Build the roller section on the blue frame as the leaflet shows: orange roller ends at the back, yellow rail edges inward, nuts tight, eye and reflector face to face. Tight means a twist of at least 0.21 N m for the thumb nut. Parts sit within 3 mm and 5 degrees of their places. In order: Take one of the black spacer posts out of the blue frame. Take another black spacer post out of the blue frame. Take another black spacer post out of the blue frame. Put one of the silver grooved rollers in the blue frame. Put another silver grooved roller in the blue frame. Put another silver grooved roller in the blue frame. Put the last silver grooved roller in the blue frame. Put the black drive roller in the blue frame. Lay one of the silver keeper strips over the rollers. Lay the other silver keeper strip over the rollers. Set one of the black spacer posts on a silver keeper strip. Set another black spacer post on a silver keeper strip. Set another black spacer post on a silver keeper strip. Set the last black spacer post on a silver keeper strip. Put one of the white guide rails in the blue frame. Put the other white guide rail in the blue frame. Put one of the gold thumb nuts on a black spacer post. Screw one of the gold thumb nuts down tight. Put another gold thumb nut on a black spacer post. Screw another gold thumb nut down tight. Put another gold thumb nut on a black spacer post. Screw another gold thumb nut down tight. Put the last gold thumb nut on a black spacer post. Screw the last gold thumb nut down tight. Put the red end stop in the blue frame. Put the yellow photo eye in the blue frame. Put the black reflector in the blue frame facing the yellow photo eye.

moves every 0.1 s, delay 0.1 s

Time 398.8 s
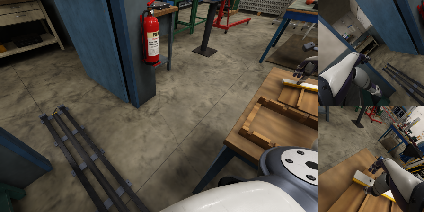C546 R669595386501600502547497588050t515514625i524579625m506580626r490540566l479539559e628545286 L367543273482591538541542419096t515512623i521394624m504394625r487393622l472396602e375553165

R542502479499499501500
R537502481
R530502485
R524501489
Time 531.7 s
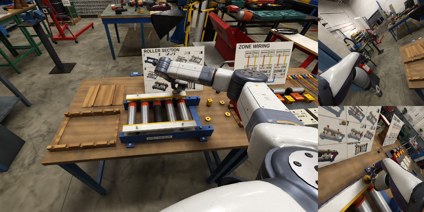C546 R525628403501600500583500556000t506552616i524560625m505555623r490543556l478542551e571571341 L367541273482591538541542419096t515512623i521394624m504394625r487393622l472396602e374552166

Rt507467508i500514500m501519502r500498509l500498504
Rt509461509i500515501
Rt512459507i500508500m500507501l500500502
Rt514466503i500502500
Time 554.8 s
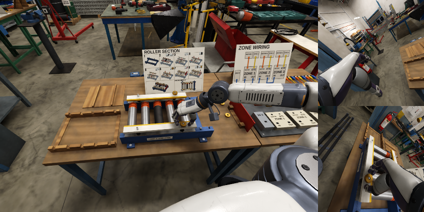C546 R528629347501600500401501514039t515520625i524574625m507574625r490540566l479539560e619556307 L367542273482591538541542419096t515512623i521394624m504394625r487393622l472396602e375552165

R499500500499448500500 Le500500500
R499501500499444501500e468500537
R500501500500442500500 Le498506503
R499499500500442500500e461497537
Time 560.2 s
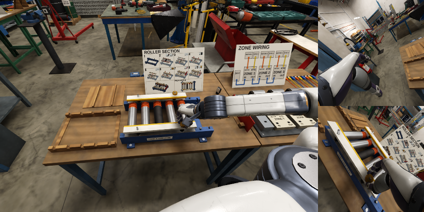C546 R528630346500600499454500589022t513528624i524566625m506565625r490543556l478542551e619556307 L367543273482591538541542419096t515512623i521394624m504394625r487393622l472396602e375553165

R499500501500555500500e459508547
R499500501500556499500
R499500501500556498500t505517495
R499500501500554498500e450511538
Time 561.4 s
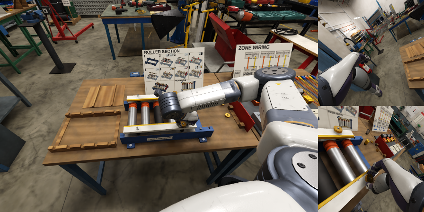C546 R528630346499600501584500554022t514528624i524566625m506565625r490543556l478542551e587565335 L367543273482591538541542419096t515512623i521394624m504394625r487393622l472396602e375552165

Rt504514496i499492498m501494498
Rt502506499i499497499m500498499
Rt500499500i500501500m500501500
R499500501t500497500i500503500m499503500
Rt500495500i500504500m500504500
Rt501493500i500507500m500507500r500500503l500499503
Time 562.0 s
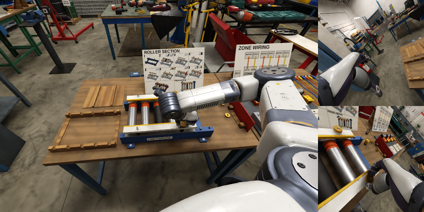C546 R528630346500600500584500554026t514526624i524568625m505567625r490543556l478542551e586565336 L367543273482591538541542419096t515512623i521394624m504394625r487393622l472396602e375552165

Ri500505500m501506500r500499504
Rt501497500m501503500r500498507l501498506
R501500500500499500500
R500500500500493500500r500500504l500500503
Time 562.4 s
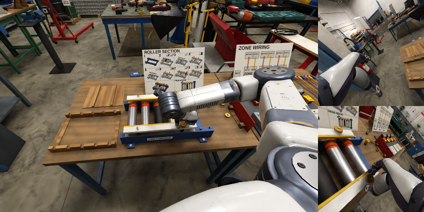C546 R528630347500600500584500554038t515520624i524574625m506574625r490541560l478540554e586565336 L367543273482591538541542419096t515512623i521394624m504394625r487393622l472396602e375552165

R500500500500485500500r500500502l500500502
R500500500500475500500r500500502l500500502e515491493
R501500500500466500500
R501500500500457500500r500500502
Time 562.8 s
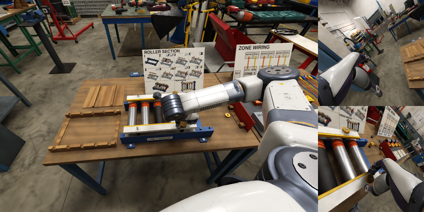C547 R528630347500600500572500569038t515520624i524574625m506573625r490541564l478539558e590564334 L367543273482591538541542419096t515512623i521394624m504394625r487393622l472396602e375552165

R501500500500450500500
R501500500500446501500
R501500500500445501500
R501499500500445501500
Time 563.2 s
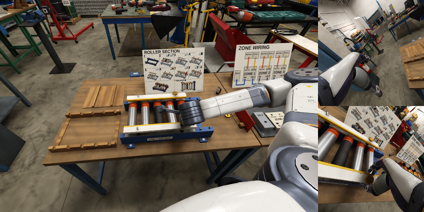C546 R528630347500600499525500597038t515520624i524574625m506573625r490541566l478539559e605560323 L367543273482591538541542419096t515512623i521394624m504394625r487393622l472396602e375553165

R501499500501446501500
R501500500500451501500
R501500501500457501500
R500499502500461501500
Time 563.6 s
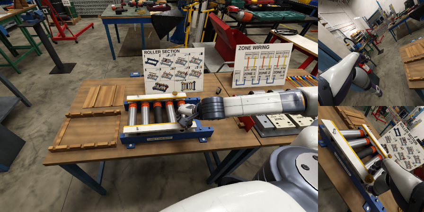C546 R528630346501600499446501584038t515520624i524574625m506573625r490541566l478539559e619556308 L367543273482591538541542419096t515512623i521394624m504394625r487393622l472396602e375553165

R500499502500463501500
R500499501500465501500
R501500500500466501500
R500500500500465501500
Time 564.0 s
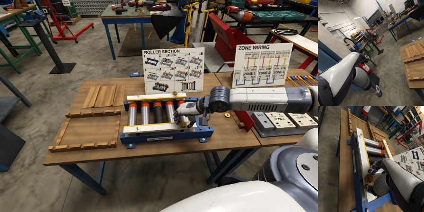C546 R528630346501600500412501547038t515520624i524574625m506573625r490541566l478539559e621555304 L367543273482591538541542419096t515512623i521394624m504394625r487393622l472396602e375553165

R500500501500462501500
R499500501500460501500
R498499501500455500500e481501526
R498500500500450500500 Le500501500
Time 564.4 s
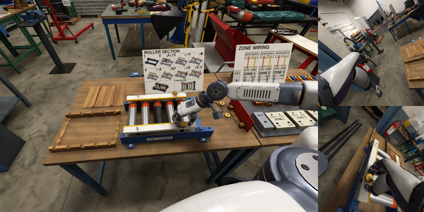C546 R529630347500600500400500505038t515520624i524574625m506573625r490541566l478539559e618556309 L367543273482591538541542419096t515512623i521394624m504394625r487393622l472396602e375553165

R499499500500445500500e469500537
R500501500499444500500
R499498501500444499500
R499501500500444499500e460501533
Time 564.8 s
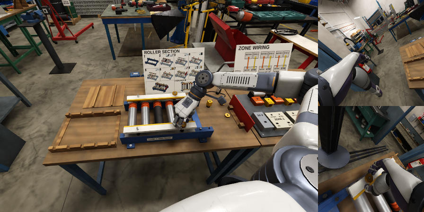C547 R528630347499600501425500433038t515520624i524574625m506573625r490541566l478539559e607557322 L367543273482591538541542419096t515512623i521394624m504394625r487393622l472396602e375553164

R500500500500444499500 Le499502501
R500500500500444499500e461498526
R500501500501444499500
R499500501501445499500
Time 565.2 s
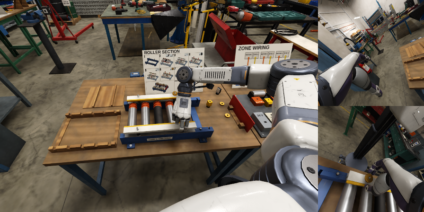C546 R528630347499600500483500401038t515520624i524574625m506573625r490541566l478539559e592558333 L367544273482591538541542419096t515512623i521394624m504394625r487393622l472396602e375553164

R501501500501450499500e473497514
R501501500501456499500 Le499503501
R501500500501465499500
R499499499500474499500
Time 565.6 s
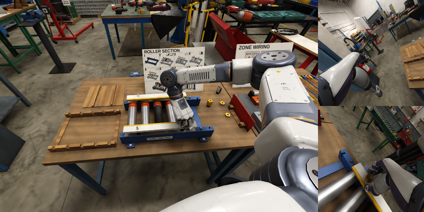C547 R528629347499600500558501418038t515520624i524574625m506573625r490541566l478539559e581555339 L367542273482591538541542419096t515512623i521394624m504394625r487393622l472396602e375552165

R500501499500485499500
hold
hold
R500500500500500500500
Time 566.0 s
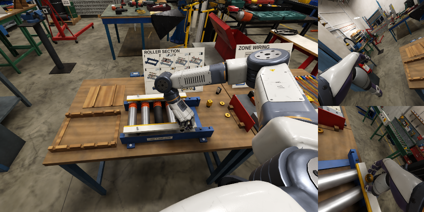C546 R528630347500600500576500435038t515520624i524574625m506573625r490541566l478539559e578555340 L367543273482591538541542419096t515512623i521394624m504394625r487393622l472396602e375552165

hold
R500500500t500504500i500495500m500495500
hold
Rt500504500i500495500
Rt500504500i500495500m500495500
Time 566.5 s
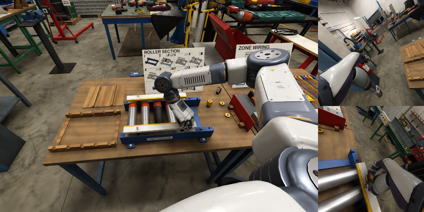C546 R528630347500600500576500435031t515523624i524570625m506569625r490541566l478539559e578555340 L367543273482591538541542419096t515512623i521394624m504394625r487393622l472396602e375552165

Ri500499500m499500500
Rt500503500m500501500
Rt500504500i500501500m500501500
hold
R500500500500502500500t500504500
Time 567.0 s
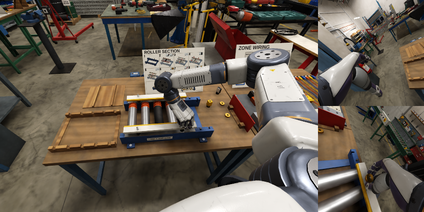C546 R528630347500600500576500435026t515528624i524569626m506569625r490541566l478539559e578555340 L367543273482591538541542419096t515512623i521394624m504394625r487393622l472396602e375552165

R501500500500509500500t500503499i499496499m500497499r500500499
R501501500500519500500t501509497i499493498m500494498r500500497l501500498
R501501500500529500500t502515495i499490497m500492497
R500500500500538500500t503516495r500500497l501500497
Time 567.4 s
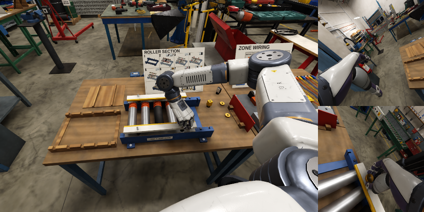C546 R528630347500600500564500423024t514529624i524568625m506568625r490541565l479539558e580555340 L367543273482591538541542419096t515512623i521394624m504394625r487393622l472396602e375552165

R500500500500546500500i499492498r500500497
R499500500500552500500l500500498e527502486
R500500500500555501500r500500497l500500498 Le500500500
R500501500500555501500l500500498e536499478
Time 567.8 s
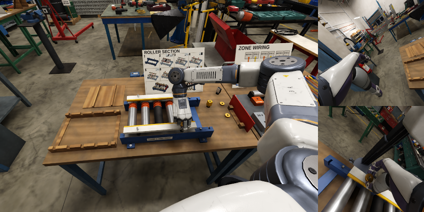C547 R528631347501600500505500400023t515530624i524568625m507567625r490541561l479540555e587558336 L367544273482591538541542419096t515512623i521394624m504394625r487393622l472396602e375553164

R500500499500555501500
R499500499500555500500r500501497l500501498
R500500499500555500500
R500500499500556501500
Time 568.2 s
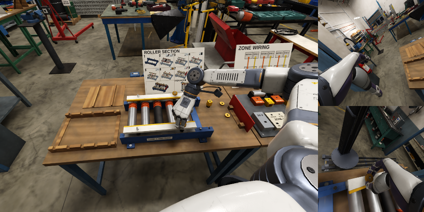C547 R528630347501600500434501424023t516529624i524567625m507567624r490541559l479540553e602557326 L367543273482591538541542419096t515512623i521394624m504394625r487393622l472396602e375553164

R500500499501556501500r500501498l500501499
R499500499501553500500
R499500500500547501500
R499500500500542501500
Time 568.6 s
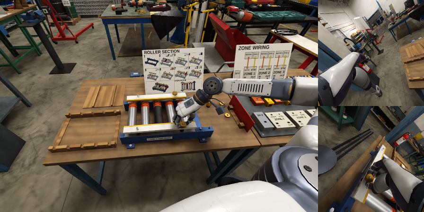C546 R528630347501600500401501489023t515529624i524567625m506567624r490542556l478541552e615556312 L367543273482591538541542419096t515512623i521394624m504394625r487393622l472396602e375553165

R499500500500538500500
R498500500500536500500
R498500500500536500500
R498500500501535500500
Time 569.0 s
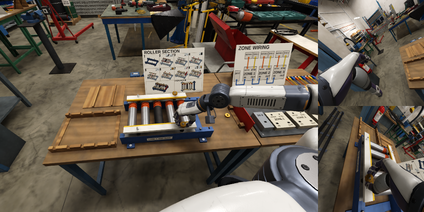C546 R528630346501600499406501534023t515529624i524566625m506566624r490542556l478541552e620555305 L367543273482591538541542419096t515512623i521394624m504394625r487393622l472396602e375553165

R498501500501535500500
R498501501500536500500
R499500501500539500500
R499500502500545499500e482505527
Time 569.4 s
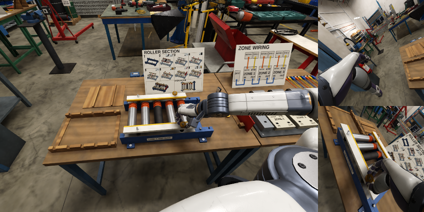C546 R528631346499600499438500578022t514529624i524566625m506566624r490542556l478541552e620556305 L367543273482591538541542419096t515512623i521394624m504394625r487393622l472396602e375553165

R498501502500550499500t504517495m500495499r499501499l500501499
R499501502501554499500e461508547
R499501502501556499500
R499500503500556498500
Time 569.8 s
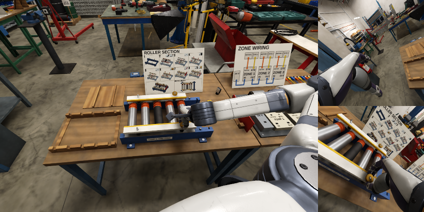C546 R528631346498600500501500600022t513529624i524566625m506567625r490543556l478542551e611558317 L367543273482591538541542419096t515512623i521394624m504394625r487393622l472396602e375552165

R499501503499555498500e449511540
R499501503500549498500t506516496
R499501502500542498500
R499501502500532498500
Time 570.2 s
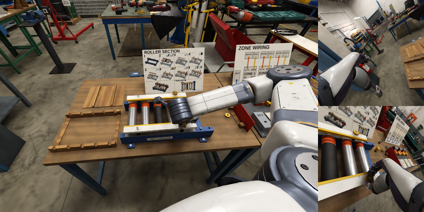C546 R528630347498600500566501575022t513529624i524566625m506567625r490543556l478542551e593562332 L367543273482591538541542419096t515512623i521394624m504394625r487393622l472396602e375553165

R499500502499523499500
R500500502499513499500
hold
hold
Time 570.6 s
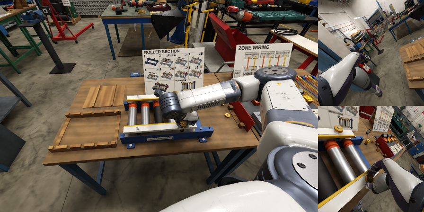C546 R528630346499600500584501554023t514529624i524566625m506567625r490543556l478542551e587565335 L367543273482591538541542419096t515512623i521394624m504394625r487393622l472396602e375553165

Rt504513497i499495499m500496499
Rt501504499i500498500m500499500
Rt500499500i500501500m500501500
Rt500497500i500503500m500503500
Rt500495500i500505500m500505500
Rt501493500i500506500m500507500r500498504l500498503
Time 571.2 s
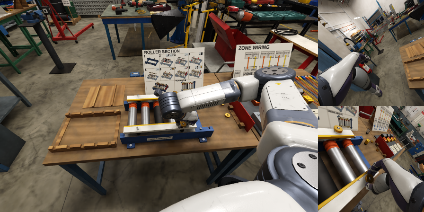C546 R528630347499600500584501554026t514527624i524568625m506568625r490543556l478542551e587565336 L367543273482591538541542419096t515512623i521394624m504394625r487393622l472396602e375553165

Rt501494500i500504500m500504500r500499504l501497505
R500500500r500498507l501497505
R500500500500498500500t500499500l501499504
R500500500500492500500r500500504l500500504e503495499
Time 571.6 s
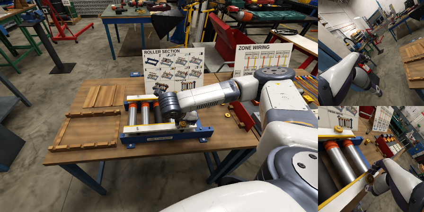C546 R528630347500600500584500554039t515520624i524573625m506574625r490541561l479539556e586565336 L367543273482591538541542419096t515512623i521394624m504394625r487393622l472396602e375553165

R501500500500483500500r500500502
R501500500500473500500r500500502
R501500500500464500500r500500502
R501500499500455500500r500500502l501500501
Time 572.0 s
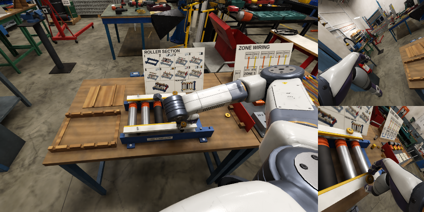C547 R528630347500600500566500575039t515520624i524573625m506574625r490540565l478539559e590563334 L367543273482591538541542419096t515512623i521394624m504394625r487393622l472396602e375553165

R501500499500449500500
R501500499500445500500
R502499500501445501500
R502499500501445501500
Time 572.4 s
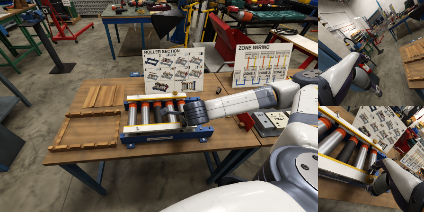C546 R528630347501600499502501600039t515520624i524573625m506574625r490541566l479539560e606560323 L367543273482591538541542419096t515512623i521394624m504394625r487393622l472396602e375553165

R501499500500447501500
R500499500500452501500
R500499501500458501500
R500500501500462501500
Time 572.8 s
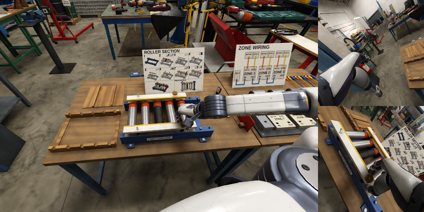C546 R528630346501600500438501578039t515520624i524573625m506574625r490541566l479539560e619556307 L367543273482591538541542419096t515512623i521394624m504394625r487393622l472396602e375553165

R499500502500464501500
R499500502500465501500
R499500502500466501500
R500500501500464501500
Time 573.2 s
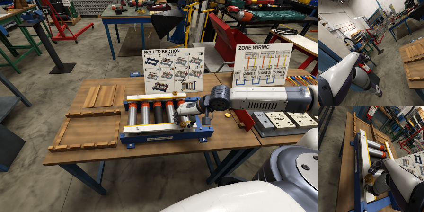C546 R528630346501600500411501545039t515520624i524573625m506574625r490541566l479539560e621555304 L367543273482591538541542419096t515512623i521394624m504394625r487393622l472396602e375553165

R500500500500462500500
R499499500500460500500e486500521
R499499500499454500500
R499500500499448500500e473500534
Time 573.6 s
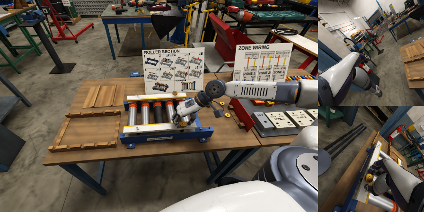C546 R528631347501600501401501488039t515520624i524573625m506574625r490541566l479539560e617556309 L367543273482591538541542419096t515512623i521394624m504394625r487393622l472396602e375553165

R499501500500445500500 Le499503501
R499500501500444500500e464501536
R500501500500444500500 Le499503502
R500500499500444499500e460498533
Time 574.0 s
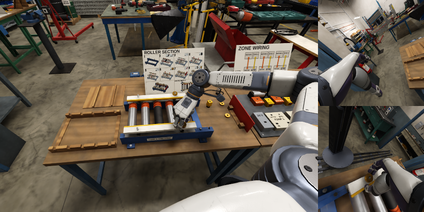C547 R528631347500600501428500431039t515520624i524573625m506574625r490541566l479539560e606558322 L367544273482591538541542419096t515512623i521394624m504394625r487393622l472396602e375553164

R501502499500444499500
R499499501500444499500
R500502499500444499500e463498522
R500500499501445499500
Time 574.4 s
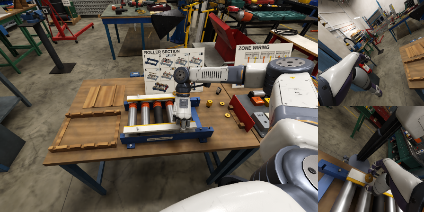C547 R528631347499600500506500400039t515520624i524573625m506574625r490541566l479539560e591557334 L367543273482591538541542419096t515512623i521394624m504394625r487393622l472396602e375553165

R501499500501450498500
R500500500501458498500
R500501500501467499500e485496506
R500501500500476500500 Le501498498
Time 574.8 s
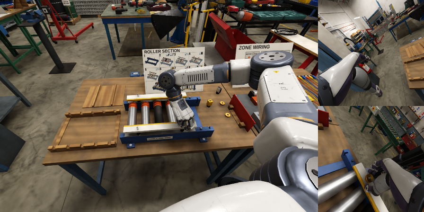C546 R528630347500600500564500424039t515520624i524573625m506574625r490541566l479539560e581556339 L367542273482591538541542419096t515512623i521394624m504394625r487393622l472396602e375553165

R501500501500487500500e495496502
R501501500500495499500
hold
hold
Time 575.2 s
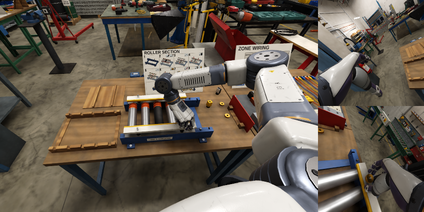C546 R528631347500600500576500435039t515520624i524573625m506574625r490541566l479539560e578556340 L367544273482591538541542419096t515512623i521394624m504394625r487393622l472396602e375553164

hold
R500500500t500504500i500496500m500495500
hold
Rt500504500i500496500
Rt500504500i500496500m500495500
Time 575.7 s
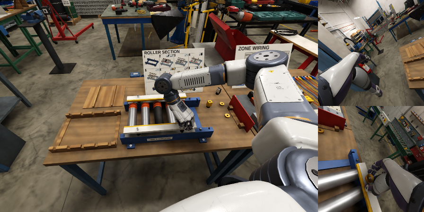C546 R528631347500600500576500435035t515522624i524572625m506572625r490541566l479539560e578556340 L367544273482591538541542419096t515512623i521394624m504394625r487393622l472396602e375553164

Ri500496500
Rt500503500i500496500m500501500
Rt500504500i499501500m500501500
hold
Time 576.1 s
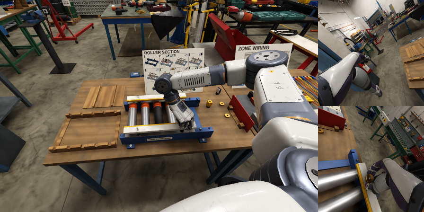C546 R528631347500600500576500435026t515526624i524567625m506568625r490541566l479539560e578556340 L367544273482591538541542419096t515512623i521394624m504394625r487393622l472396602e375553164

R500500501500503500500i499497499m500496499r500500499
R500500500500511500500t501507498i499493499m500494498r500500497l500500497
R500500500500521500500t501509497i499491498m500492497
R500500500500531501500t502510497m499493498r500500497
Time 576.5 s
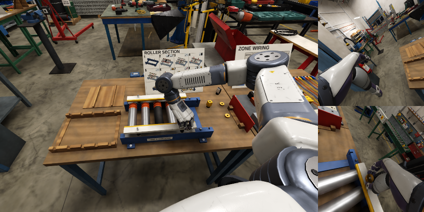C546 R528631347500600500570500428024t514528624i523567625m507568625r490541564l479539558e579556340 L367544273482591538541542419096t515512623i521394624m504394625r487393622l472396602e375553164

R499500501500540501500t502511497m499493498r500500497l501500498
R499500501500548500500l501501498e523501489
R499500501500553500500t501512497i499492498r500500497l501501498
R499500501500555500500t501513497i499491498m500493498r500501497l500500498
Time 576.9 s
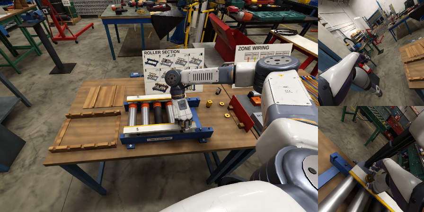C546 R528632347501600500520500402023t515528624i524567625m506567625r490541561l479540555e585558337 L367544273482591538541542419096t515512623i521394624m504394625r487393622l472396602e375553164

R500500501500555501500t501514496i499490498m500492498l500500498e537499477
R500500501501556501500t501515496r500501497l500500498
R500500501501556501500l500501498
R500500501500556500500m500492497r500501498
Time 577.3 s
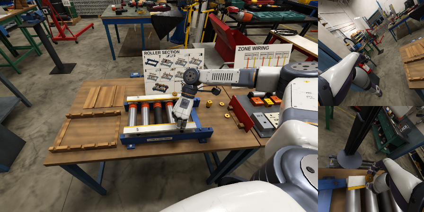C546 R528632347501600500447501415023t515529624i524567626m506567625r490541558l479540553e599558329 L367544273482591538541542419096t515512623i521394624m504394625r487393622l472396602e375553164

R500500501500555501500
R499501501501556501500r500501499l500501499
R499500501501552500500
R499500501500546500500
